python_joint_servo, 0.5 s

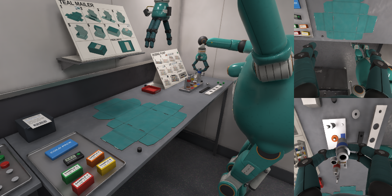R joints 69 68 -51 90 -94 98 36, 489 -337 126, -1 -2 -100, -100 -1 1, 23, tips 0 -23 130, 12 18 131, -12 17 132. L joints -14 145 28 79 -39 95 -78, 396 378 398, 1 1 -100, 0 -100 -1, 126, tips 0 75 145, 12 -74 147, -12 -74 147. Torso joints 487. Base. Camera -34 1007 461, 57 -72 -38, -78 -62 0
right.servo_j([1.203, 1.188, -0.884, 1.577, -1.633, 1.711, 0.621])
right.gripper.move(0.023)
right.move_thumb(0.000, -0.023, 0.130)
right.move_index(0.012, 0.018, 0.131)
right.move_middle(-0.012, 0.017, 0.132)
left.servo_j([-0.237, 2.534, 0.481, 1.385, -0.680, 1.654, -1.364])
left.gripper.move(0.126)
left.move_thumb(0.000, 0.075, 0.145)
left.move_index(0.012, -0.074, 0.147)
left.move_middle(-0.012, -0.074, 0.147)
torso.move(0.487)
base.move(0.000, 0.000, 0.000)

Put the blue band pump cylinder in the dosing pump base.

right.servo_j([1.200, 1.144, -0.905, 1.511, -1.669, 1.682, 0.590])
right.gripper.move(0.009)
right.move_thumb(0.000, -0.010, 0.124)
right.move_index(0.012, 0.006, 0.124)
right.move_middle(-0.012, 0.005, 0.125)
left.servo_j([-0.240, 2.535, 0.481, 1.384, -0.679, 1.653, -1.366])
